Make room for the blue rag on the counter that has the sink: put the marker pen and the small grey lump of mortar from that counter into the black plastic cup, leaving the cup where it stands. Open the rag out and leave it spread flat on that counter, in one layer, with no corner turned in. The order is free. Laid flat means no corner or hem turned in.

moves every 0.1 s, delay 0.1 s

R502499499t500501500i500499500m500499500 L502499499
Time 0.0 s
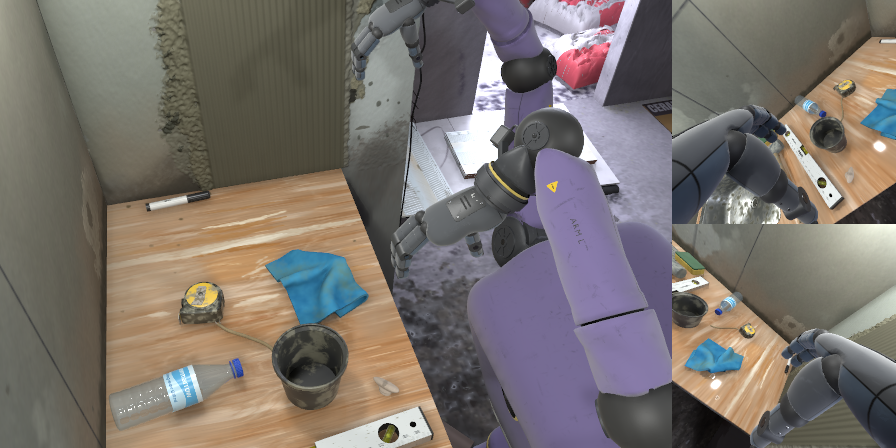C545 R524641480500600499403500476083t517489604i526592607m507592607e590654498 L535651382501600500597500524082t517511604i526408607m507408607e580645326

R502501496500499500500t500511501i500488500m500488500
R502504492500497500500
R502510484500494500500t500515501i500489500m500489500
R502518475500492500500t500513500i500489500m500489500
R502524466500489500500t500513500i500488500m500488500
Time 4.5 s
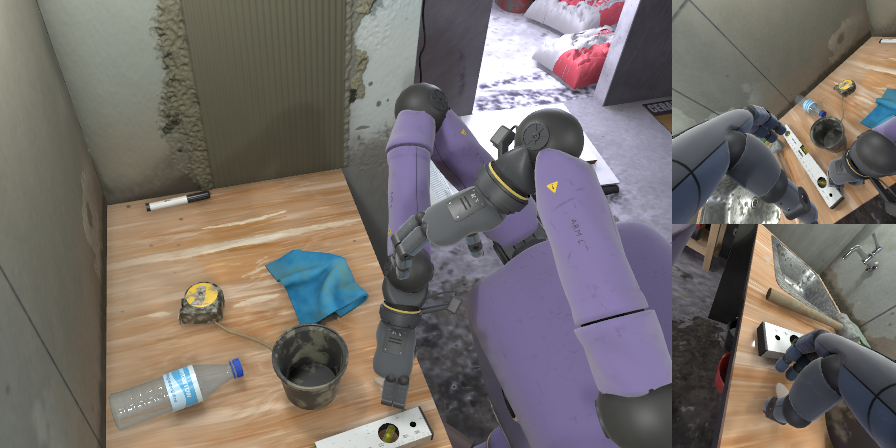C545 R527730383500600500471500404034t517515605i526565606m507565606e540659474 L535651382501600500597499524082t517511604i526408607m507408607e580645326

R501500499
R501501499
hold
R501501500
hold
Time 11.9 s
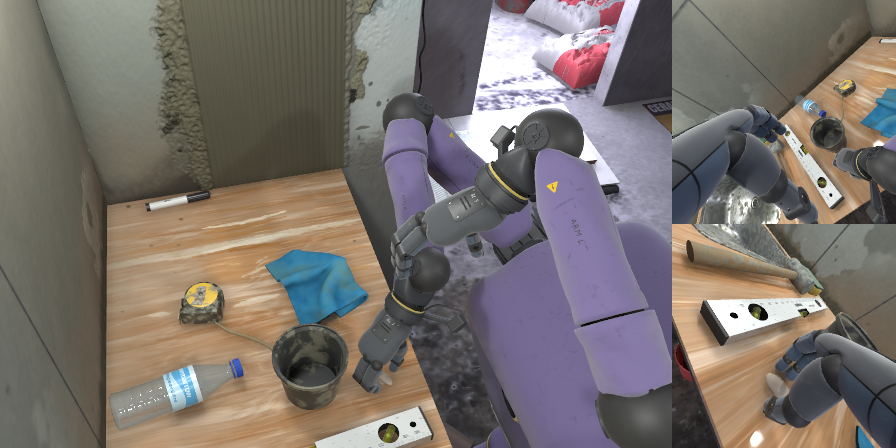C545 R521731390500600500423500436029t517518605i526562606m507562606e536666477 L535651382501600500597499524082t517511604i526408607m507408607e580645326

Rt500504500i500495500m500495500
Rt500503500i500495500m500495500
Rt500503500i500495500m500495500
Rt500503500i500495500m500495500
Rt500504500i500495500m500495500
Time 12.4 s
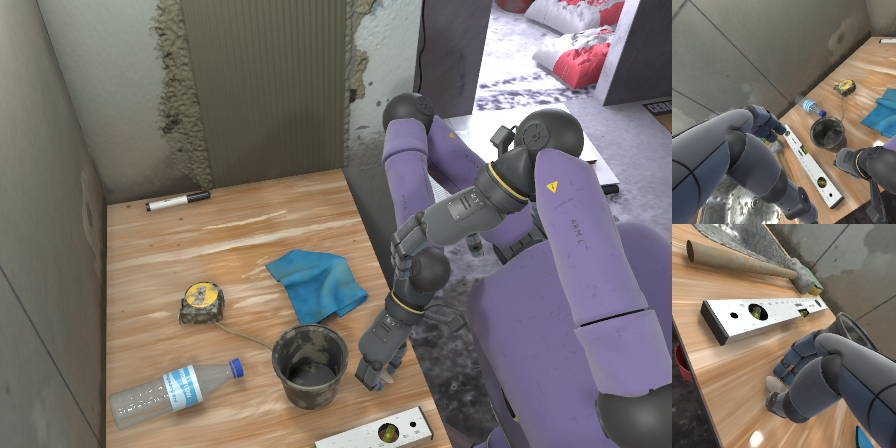C545 R521731390500600500423500436018t517522605i526555606m507555606e536666477 L535651382501600500597499524082t517511604i526408607m507408607e580645326

Rt500501500i500500501m500495500
Rt500499500i500501500m500495500
Rt500503499i500498499m500499499
hold
Rt500505499i500498499
Rm500499500
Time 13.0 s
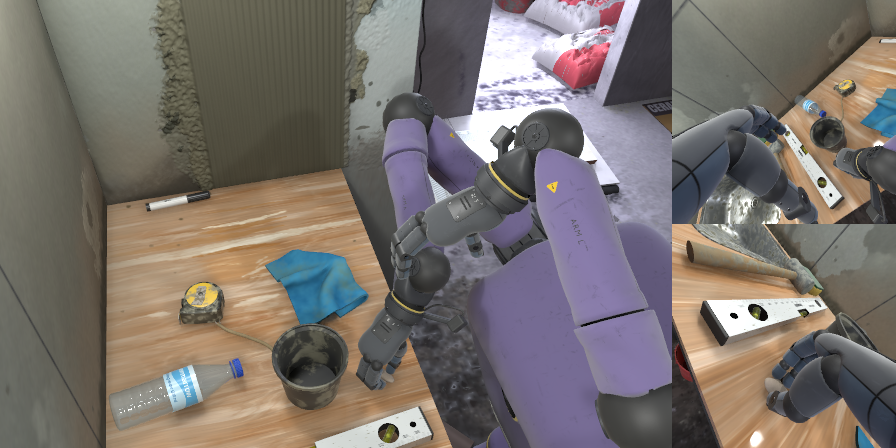C545 R521731390500600500423500436014t517523605i526553606m507553606e536666477 L535651382501600500597499524082t517511604i526408607m507408607e580645326

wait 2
R501499500500498501500
R502499501500495501500
R503499502500491500500
R503500503500488499500
R503500504500484500500
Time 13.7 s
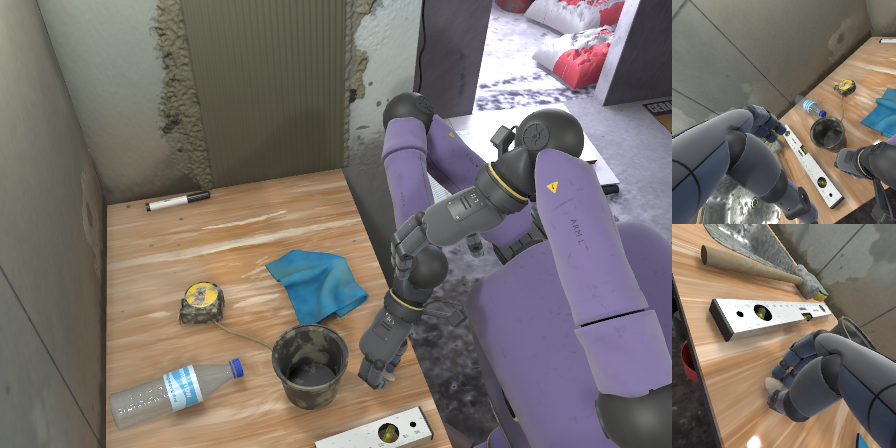C545 R522731391500600500431500427013t517524605i526553606m507553606e536668481 L535651382501600500597499524082t517511604i526408607m507408607e580645326

R504499505500482500500
R504499505500481500500e497518515
R504500505500481500500
R504500505500481500500t501502500i500497499
R504499505500481500500
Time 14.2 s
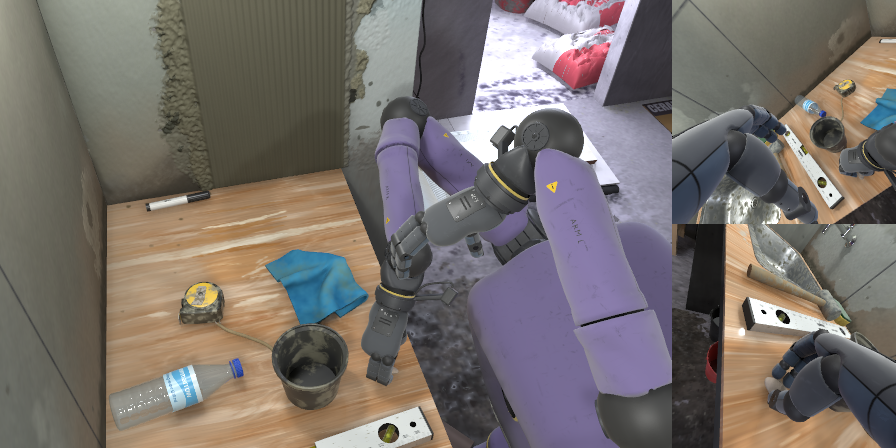C545 R523731393499600500460500408013t517525605i526553606m507553606e536675488 L535651382501600500597499524082t517511604i526408607m507408607e580645326

R504499505500481499500
R504500505500481499500
R504500505500481500500
R504499504500481500500
R505499504500481500500
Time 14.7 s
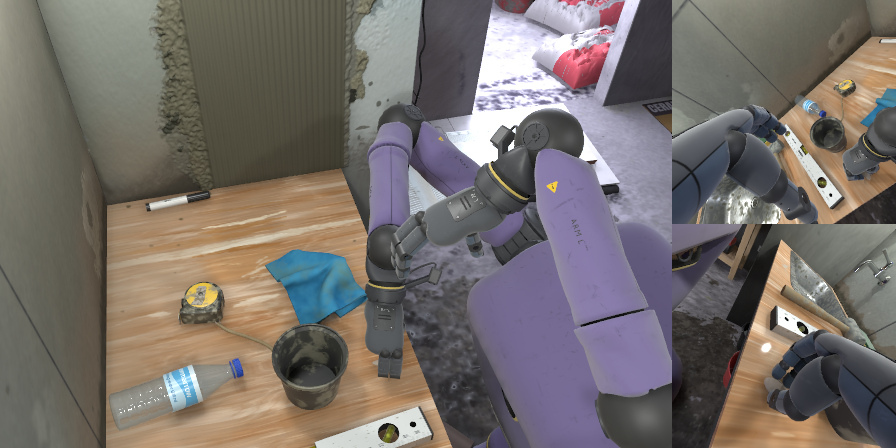C545 R524731396500600500494500400013t517525605i526553606m507553606e534682492 L535651382501600500597500524082t517511604i526408607m507408607e580645326

R505500505500481500500
R504500505500481500500
R504499505500481500500
R504500505501481500500
R504500504501481500500
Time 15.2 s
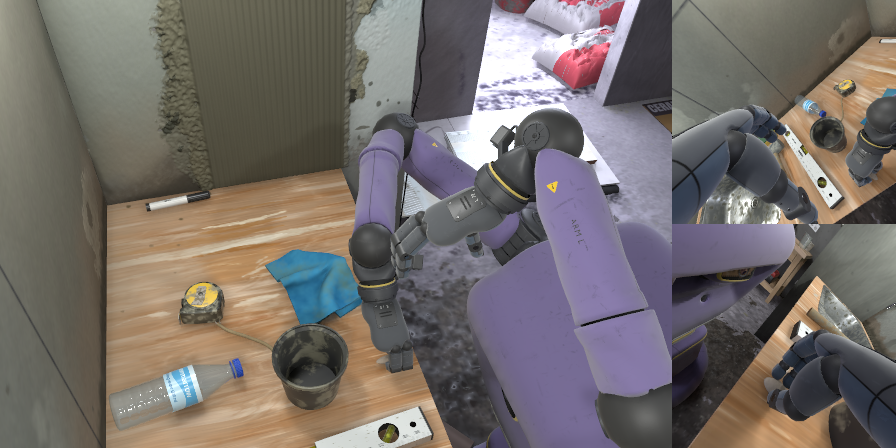C545 R526731399500600500529500404012t517525605i526553606m507553606e532687491 L535651382501600500597500524082t517511604i526408607m507408607e580645326

R504499504500480500500m500498500
R504499504500480500500e490509493
R504500504500481500500e491509492
R504500504500482500500e492506491
R505499504500481500500e492505490
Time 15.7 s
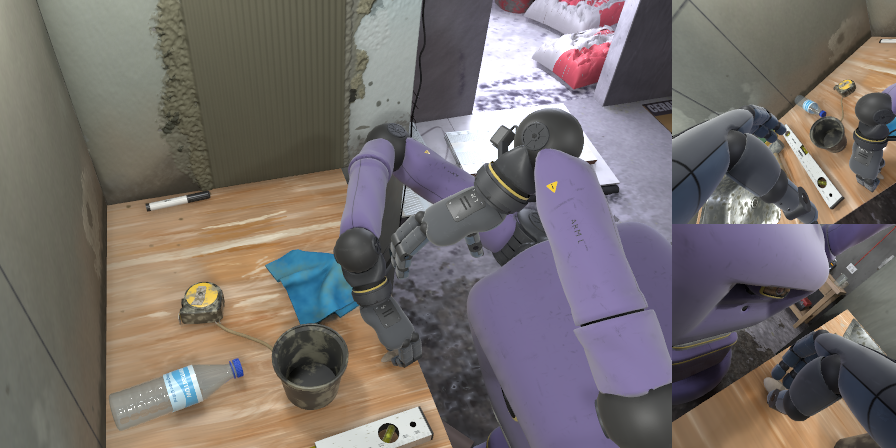C545 R528731401500600499560499420012t517525605i526552606m507552606e528691488 L535651382501600500597499524082t517511604i526408607m507408607e580645326

R505499504500481500500
R504500504500481500500
R504500503501481500500
R504500503501481501500
R504500504500481500500
